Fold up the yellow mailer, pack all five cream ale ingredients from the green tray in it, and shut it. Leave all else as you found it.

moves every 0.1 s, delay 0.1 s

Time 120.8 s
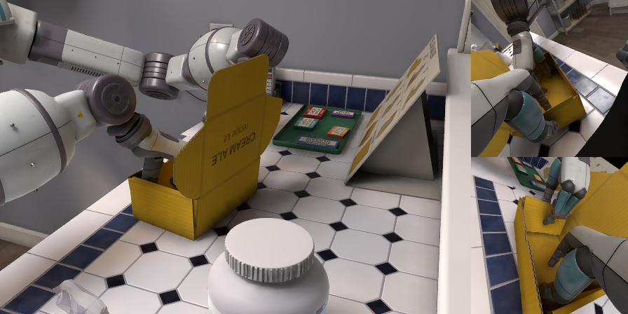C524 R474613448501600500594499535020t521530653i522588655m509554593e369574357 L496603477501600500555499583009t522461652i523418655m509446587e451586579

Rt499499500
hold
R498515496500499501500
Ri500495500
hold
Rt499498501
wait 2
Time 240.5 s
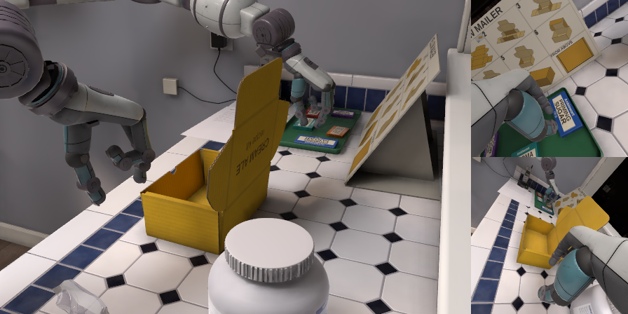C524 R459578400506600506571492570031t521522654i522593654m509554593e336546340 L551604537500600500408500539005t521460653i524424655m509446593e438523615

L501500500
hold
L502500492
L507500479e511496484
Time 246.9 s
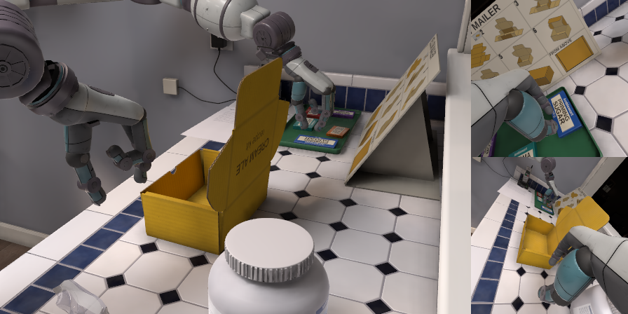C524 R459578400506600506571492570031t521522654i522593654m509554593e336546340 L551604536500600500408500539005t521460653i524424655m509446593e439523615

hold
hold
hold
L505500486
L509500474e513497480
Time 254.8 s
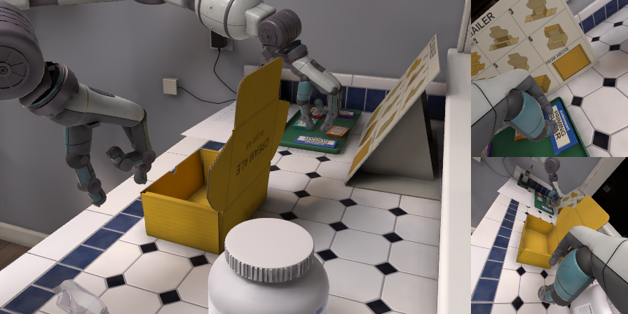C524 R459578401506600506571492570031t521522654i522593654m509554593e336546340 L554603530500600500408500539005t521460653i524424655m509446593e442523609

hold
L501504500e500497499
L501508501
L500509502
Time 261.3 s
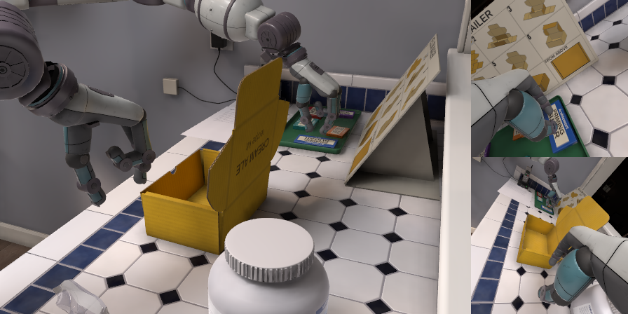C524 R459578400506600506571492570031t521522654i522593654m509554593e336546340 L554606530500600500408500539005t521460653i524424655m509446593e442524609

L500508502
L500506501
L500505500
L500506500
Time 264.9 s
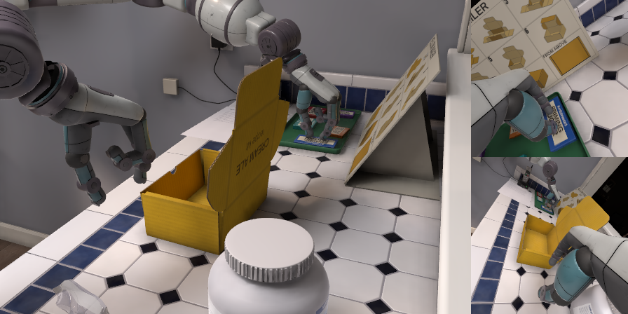C524 R459578400506600506571492570031t521522654i522593654m509554593e336545340 L554610531500600500408500539005t521460653i524424655m509446593e443525609

L496502510
L496502512
L496502512
L495501511
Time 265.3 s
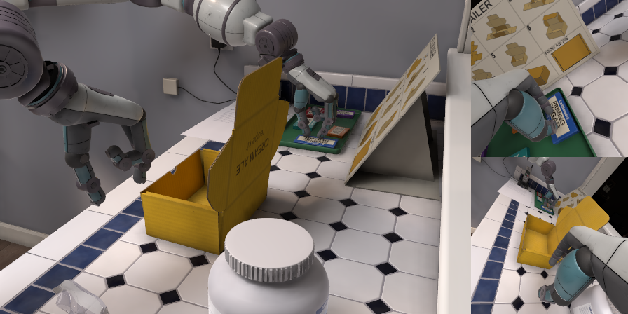C524 R459578400506600506571491570031t521522654i522593654m509554593e336545340 L552610535500600500408500539005t521460653i524424655m509446593e440525612

L496498509
L498492506
L500486501
L500483499
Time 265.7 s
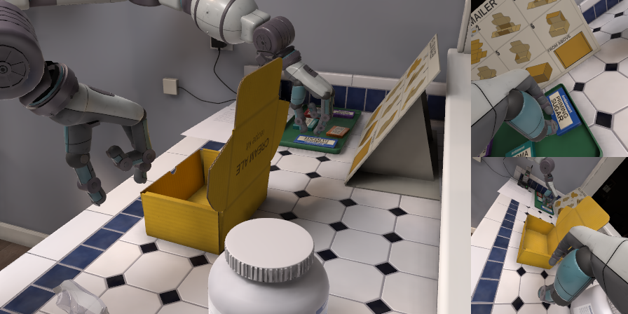C524 R459578401506600506571492570031t521522654i522593654m509554593e336545340 L551607537500600500408500539005t521460653i524424655m509446593e439524615

L500487499e499492501
hold
hold
hold
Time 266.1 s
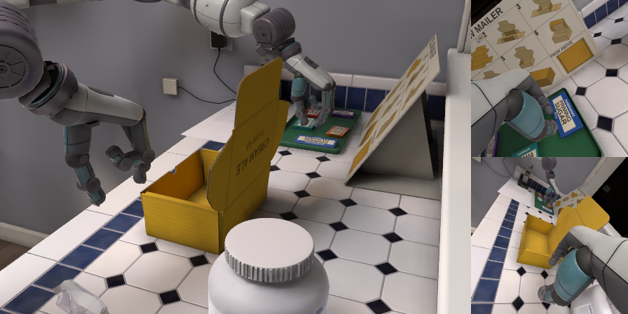C524 R459578400506600506571492570031t521522654i522593654m509554593e336546340 L551604537500600500408500539005t521460653i524424655m509446593e439522615

hold
L504500486
L507500474
L506500477
hold
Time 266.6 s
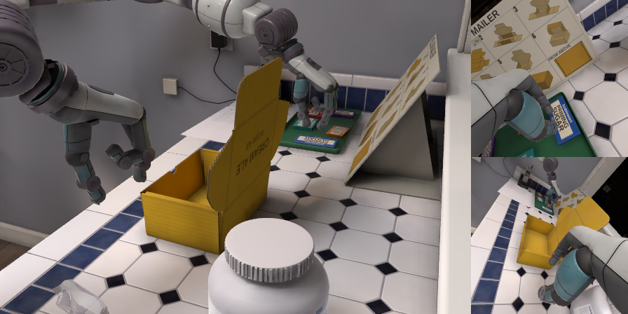C524 R459578400506600506571492570031t521522654i522593654m509554593e336546340 L553604530499600500408500539005t521460653i524424655m509446593e442522609

hold
hold
hold
hold
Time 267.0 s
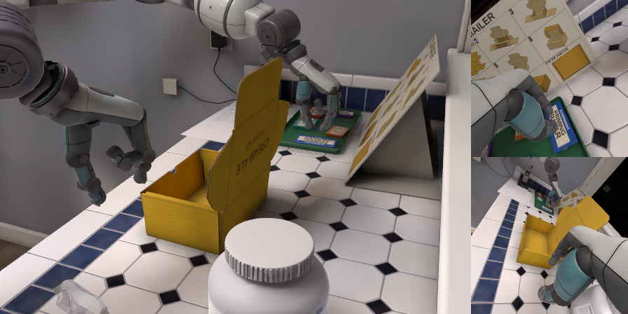C524 R459578401506600506571492570031t521522654i522593654m509554593e336546340 L553603530500600500408500539005t521460653i524424655m509446593e442522610

L501504499
L501508501
L500510502500499500500
L500509502
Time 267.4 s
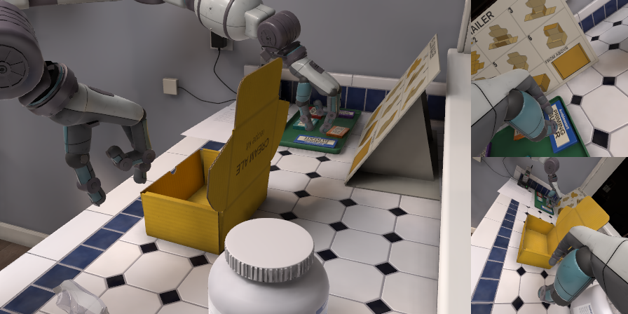C524 R459578400506600506571492570031t521522654i522593654m509554593e336546340 L554606530500600500408500539005t521460653i524424655m509446593e442523609

L500507501
L500507500
L500507500
L500506501
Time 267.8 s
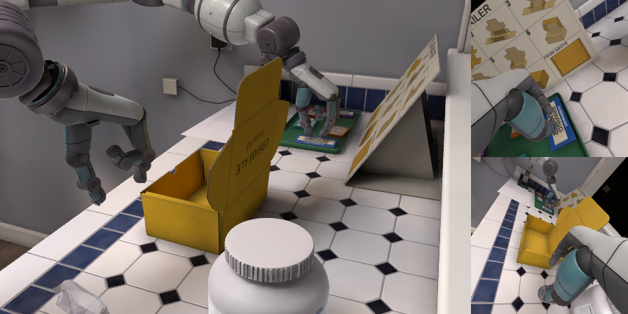C524 R459578400506600506571492570031t521522654i522593654m509554593e336546340 L553609530500600500408500539005t521460653i524424655m509446593e442525609

L499503504
L497501508
L496501511
L495501511
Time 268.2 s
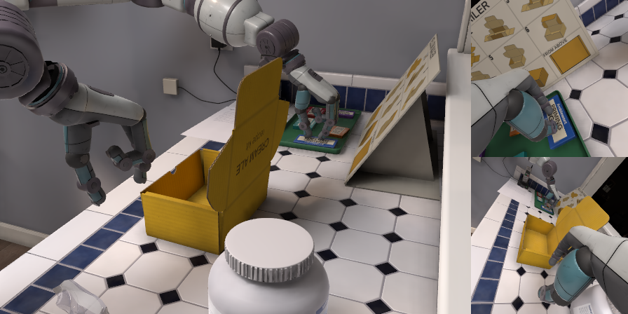C524 R459578400506600506571492570031t521522654i522593654m509554593e336546340 L553610532500600500408500539005t521460653i524424655m509446593e441525611

L496501510
L497500509
L498495506e496494505
L499488502
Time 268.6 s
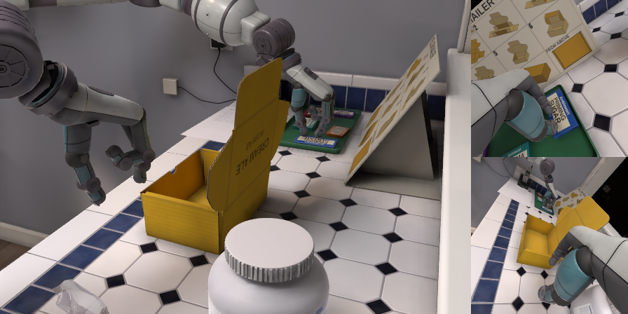C524 R459578400506600506571492570031t521522654i522593654m509554593e336546340 L551610537500600500408500538005t521460653i524424655m509446593e439524614

L500484499
L500485499
L500491500
L500497500
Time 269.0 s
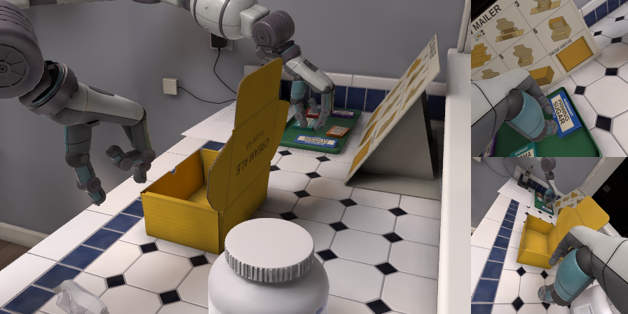C524 R459578400506600506571492570031t521522654i522593654m509554593e336546340 L551603537500600500408500538005t521460653i524424655m509446593e438522615

hold
hold
L505500486
L509500475
L507501478
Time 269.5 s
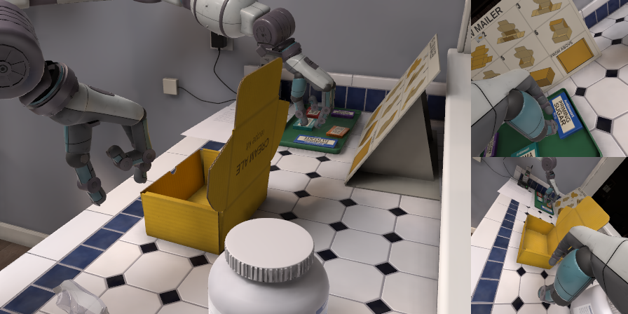C524 R459578401506600506571492570031t521522654i522593654m509554593e336546340 L553603531500600500408500539005t521460653i524424655m509446593e441523611

L504501492
hold
hold
hold
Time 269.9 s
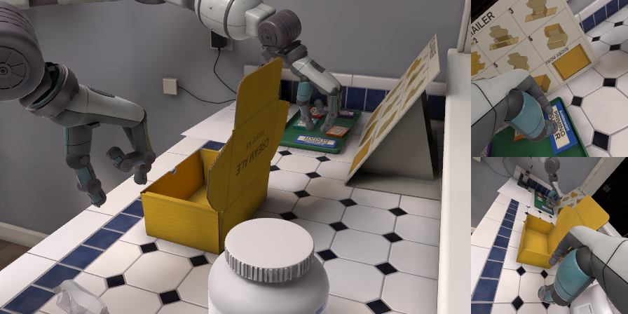C524 R459578401506600506571492570031t521522654i522593654m509554593e336546340 L554604530500600500408500538005t521460653i524424655m509446593e442523609

hold
L500504500
L500508501
L499510503
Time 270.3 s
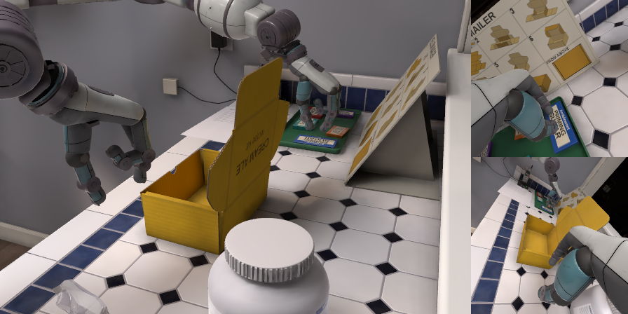C524 R459578400506600506571492570031t521522654i522593654m509554593e336546340 L554605530500600500408500539005t521460653i524424655m509446593e442523609

L500508502
L500507501
L500507500
L500507500
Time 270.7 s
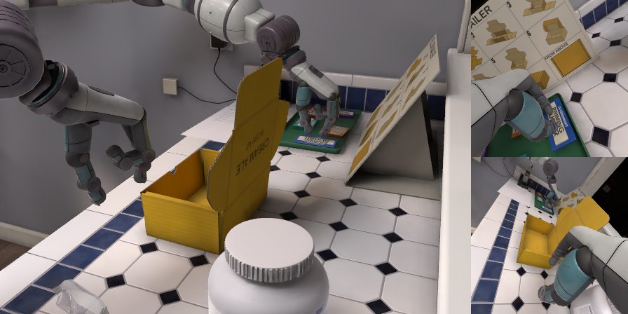C524 R459578401506600506571492570031t521522654i522593654m509554593e336546340 L553609530500600500408500539005t521460653i524424655m509446593e442525609

L500506501
L498503504e499497502
L496501508
L495501511
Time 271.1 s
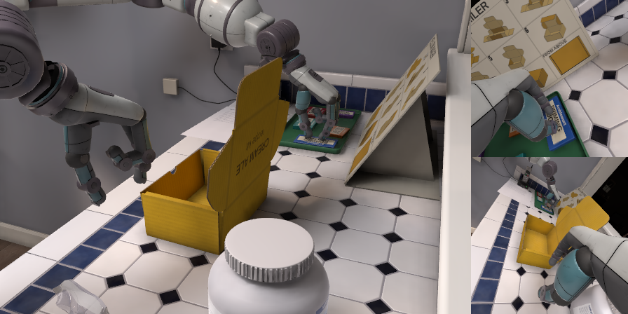C524 R459578400506600506571492570031t521522654i522593654m509554593e336546340 L553610531500600500408500539005t521460653i524424655m509446593e442524610

L496501511
L496501511
L496500510
L498495506
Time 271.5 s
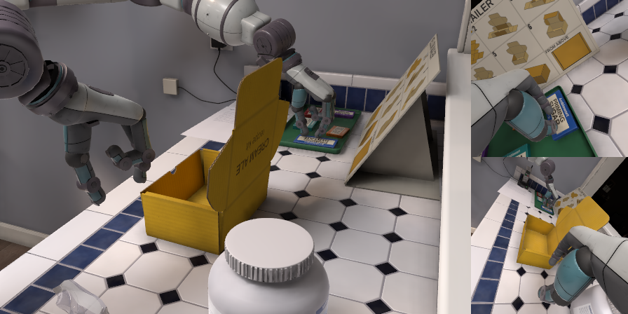C524 R459578401506600506571491570031t521522654i522593654m509554593e336546340 L551610536500600500408500539005t521460653i524424655m509446593e439524614

L499488501
L500484499
L500485500
L500491500
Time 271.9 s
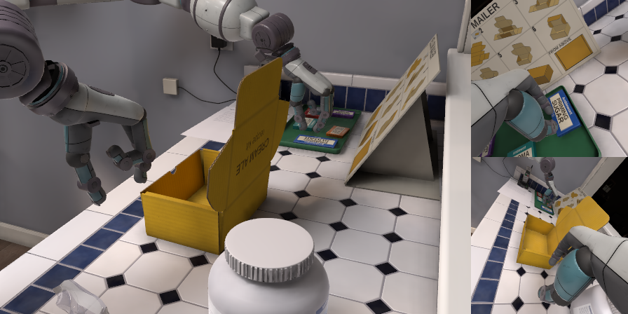C524 R459578400506600506571492570031t521522654i522593654m509554593e336546340 L551605537500600500408500538005t521460653i524424655m509446593e438523615

hold
hold
hold
L505500486
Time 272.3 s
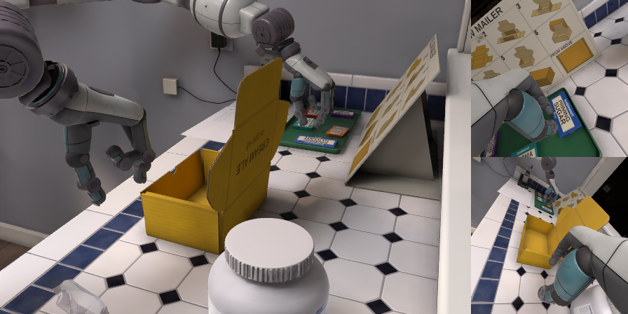C524 R459578401506600506571492570031t521522654i522593654m509554593e336546340 L551604537500600500408500539005t521460653i524424655m509446593e438523615

L510500474
L508500477e512497482
hold
hold
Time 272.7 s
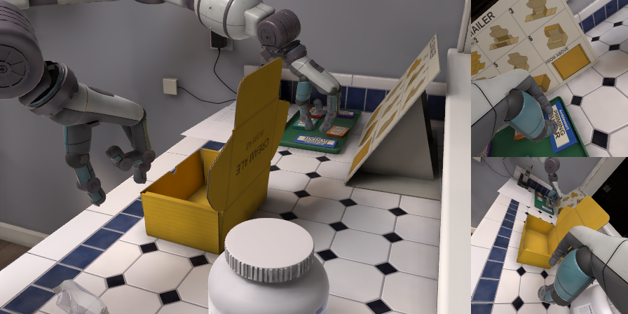C524 R460578400506600506571492570031t521522654i522593654m509554593e336545340 L554603529500600500408500538005t521460653i524424655m509446593e442522609

hold
hold
L500500499
L501500498500501500500
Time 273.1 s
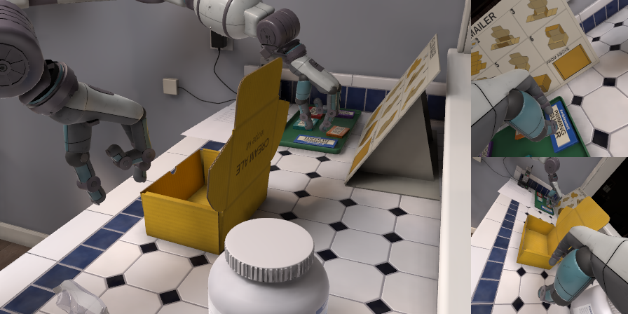C524 R459578401506600506571492570031t521522654i522593654m509554593e336545340 L553603530500600500408500538005t521460653i524424655m509446593e442522609

L501500498
hold
hold
hold
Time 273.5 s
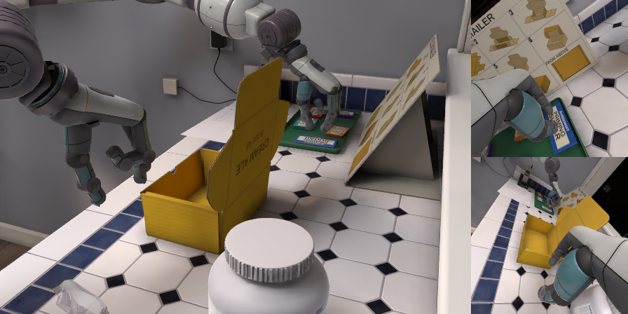C524 R459578401506600506571492570031t521522654i522593654m509554593e336545340 L554603529500600500408500539005t521460653i524424655m509446593e442522609

L500504501
L500508501
L500510502
L500509502
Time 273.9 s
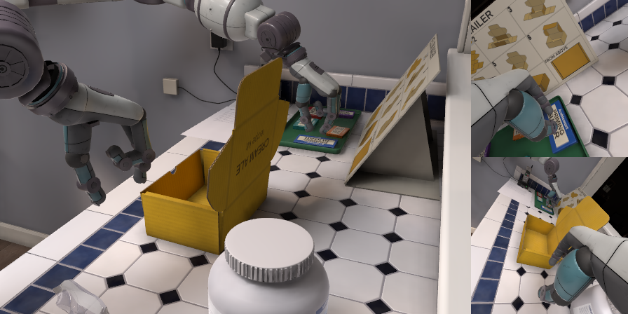C524 R459578400506600506571492570031t521522654i522593654m509554593e336545340 L554606529500600500408500539005t521460653i524424655m509446593e442523609

L500508502
L500507501
L500506500
L500506500
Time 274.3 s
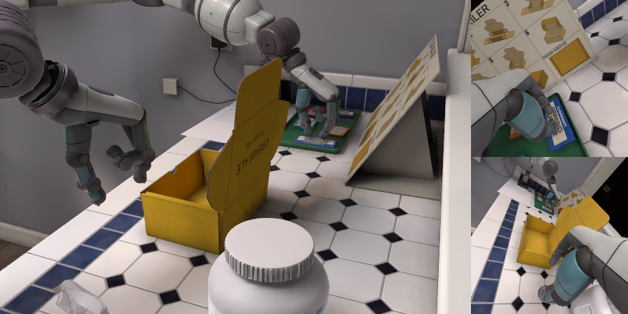C524 R459578401506600506571492570031t521522654i522593654m509554593e336545340 L553609530500600500408500539005t521460653i524424655m509446593e442525609

L499504504
L497501508
L496501511
L496501511
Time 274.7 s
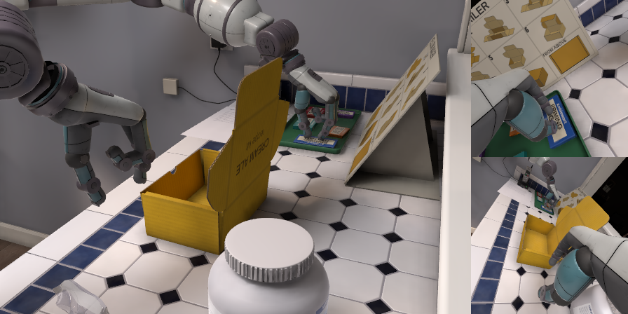C524 R459578400506600506571491570031t521522654i522593654m509554593e336545340 L553610533500600500408500539005t521460653i524424655m509446593e441525611

L496501510
L496500509
L498495507
L499488503
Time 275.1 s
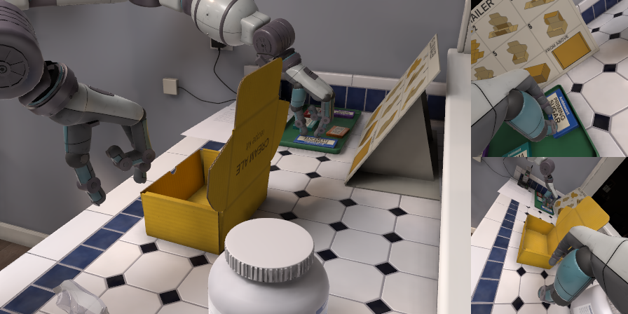C524 R459578400506600506571492570031t521522654i522593654m509554593e336546340 L551609536500600500408500539005t521460653i524424655m509446593e439525614

L500483500e500492501
L500485499
L500491499
hold
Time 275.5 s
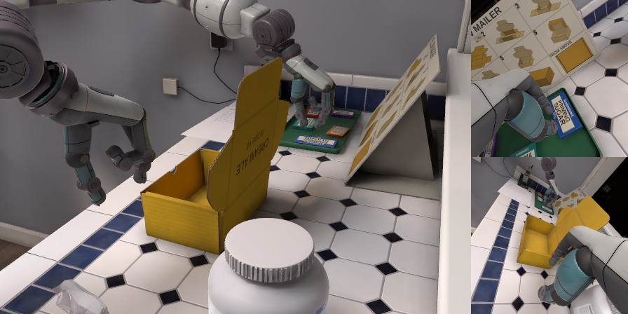C524 R459578400506600506571492570031t521522654i522593654m509554593e336546340 L551603536500600500408500539005t521460653i524424655m509446593e439523615

hold
hold
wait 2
L500500501
L500500501
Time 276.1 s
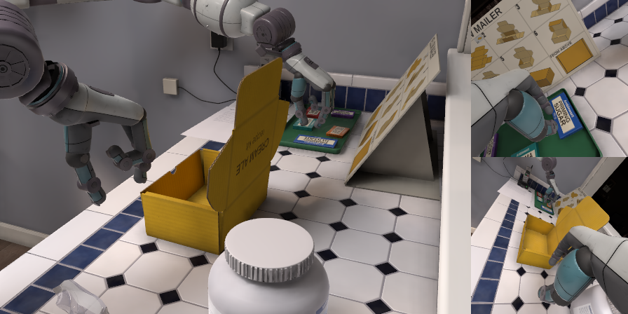C524 R459578400506600506571492570031t521522654i522593654m509554593e336546340 L551603536500600500408500539005t521460653i524424655m509446593e439523615

hold
hold
L505500487
L509500475500499500500
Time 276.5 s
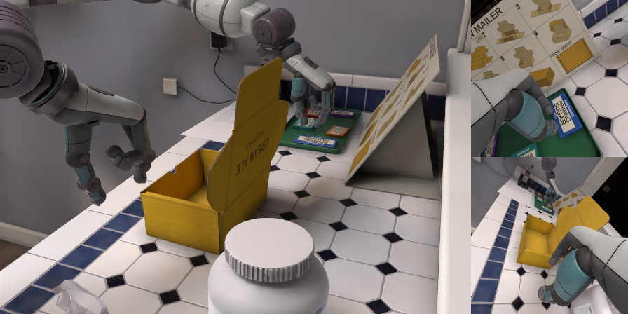C524 R459578401506600506571492570031t521522654i522593654m509554593e336546340 L552603533500600500408500539005t521460653i524424655m509446593e439523613

L507501478
L503501492
hold
hold
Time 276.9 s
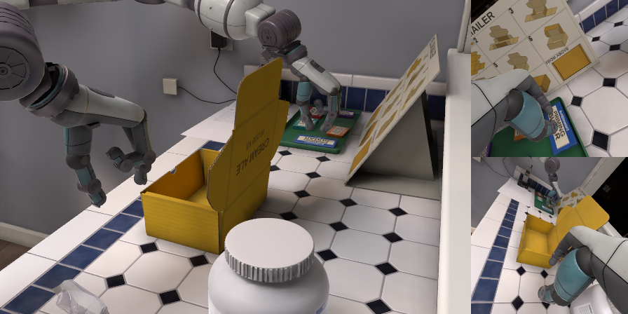C524 R459578400506600506571492570031t521522654i522593654m509554593e336546340 L554604529500600500408500538005t521460653i524424655m509446593e442523609

hold
hold
L501504500
L501508501
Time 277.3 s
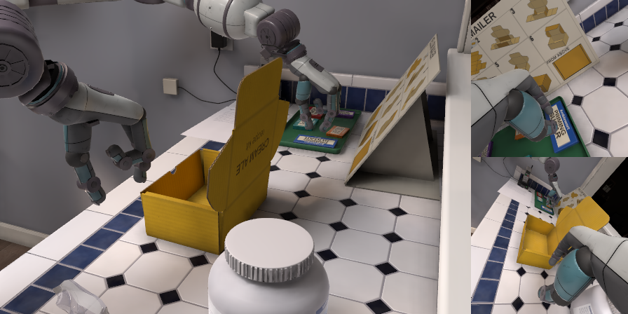C524 R459578400506600506571492570031t521522654i522593654m509554593e336546340 L554604530500600500408500538005t521460653i524424655m509446593e442523609

L500510502
L500509502
L500507501
L500507500
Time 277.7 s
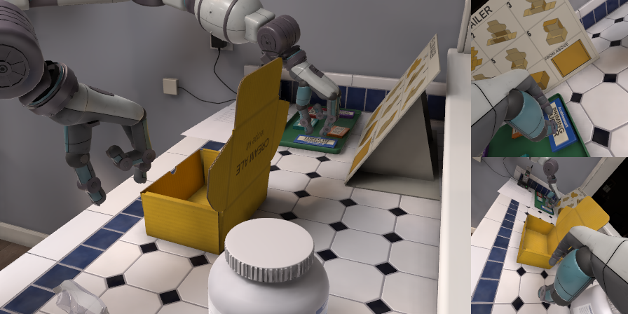C524 R459578401506600506571492570031t521522654i522593654m509554593e336546340 L554608530500600500408500538005t521460653i524424655m509446593e442524609

L500506500
L499506501
L498503504e499497502
L497501508
